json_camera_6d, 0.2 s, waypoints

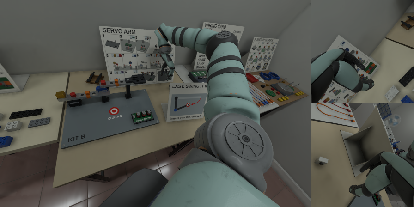R 55 -153 586, -31 71 64, 61 66 -43, 24, tips 12 14 105, 13 64 105, 5 36 62. L -555 -88 217, -19 59 78, 23 80 -55, 18, tips 13 -18 104, 13 -61 105, 5 -37 62. Base. Head -44 41. Camera 1262, 17 -61 -77
{"right": {"position": [0.055, -0.153, 0.586], "rotation": [0.727, -0.257, 0.637, 0.613, 0.660, -0.434], "gripper": 0.024, "thumb": [0.012, 0.014, 0.105], "index": [0.013, 0.064, 0.105], "middle": [0.005, 0.036, 0.062]}, "left": {"position": [-0.555, -0.088, 0.217], "rotation": [0.955, -0.079, 0.286, 0.231, 0.802, -0.550], "gripper": 0.018, "thumb": [0.013, -0.018, 0.104], "index": [0.013, -0.061, 0.105], "middle": [0.005, -0.037, 0.062]}, "base": [0.000, 0.000, 0.000], "head": [-0.762, 0.719]}

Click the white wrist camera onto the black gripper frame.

{"right": {"position": [0.070, -0.150, 0.602], "rotation": [0.853, -0.060, 0.518, 0.384, 0.744, -0.547], "gripper": 0.024, "thumb": [0.012, 0.013, 0.105], "index": [0.013, 0.064, 0.105], "middle": [0.005, 0.036, 0.062]}, "left": {"position": [-0.555, -0.088, 0.217], "rotation": [0.955, -0.079, 0.286, 0.231, 0.803, -0.550], "gripper": 0.018, "thumb": [0.013, -0.019, 0.104], "index": [0.013, -0.060, 0.105], "middle": [0.005, -0.037, 0.061]}, "base": [0.000, 0.000, 0.000], "head": [-0.761, 0.719]}
